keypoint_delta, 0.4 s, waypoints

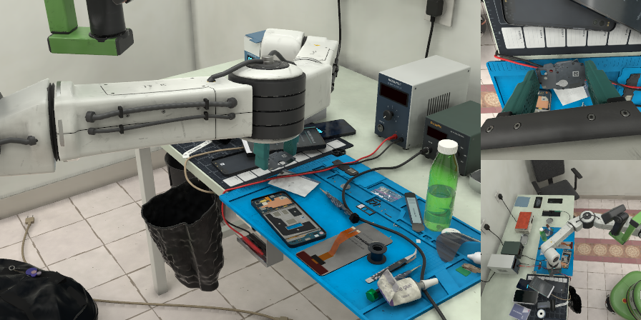R 48 583 1071, -5 99 10, 75 -3 66, 68. Camera 1362, -2 48 88, 100 4 0

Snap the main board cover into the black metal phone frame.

R490500455505499496509503475
